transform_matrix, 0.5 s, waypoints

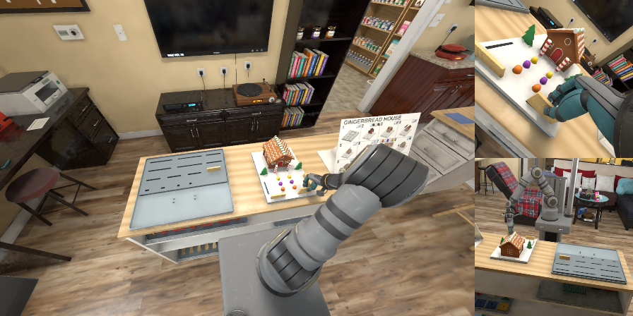R 334 -244 894, -5 11 -99, 100 8 -4, 2, tips 12 29 104, 20 45 105, 5 44 105. Base. Camera 15 144 1554, 64 -11 -76, -17 -98 0
matrix: -0.073 0.996 -0.048 0.334 0.991 0.078 0.109 -0.244 0.112 -0.039 -0.993 0.894; gripper: 0.002; thumb: 0.012 0.029 0.104; index: 0.020 0.045 0.105; middle: 0.005 0.044 0.105
base: 0.000 0.000 0.000

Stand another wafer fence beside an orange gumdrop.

matrix: -0.076 0.997 0.010 0.331 0.997 0.076 0.013 -0.240 0.012 0.010 -1.000 0.888; gripper: 0.000; thumb: 0.012 0.043 0.099; index: 0.019 0.039 0.103; middle: 0.005 0.037 0.102
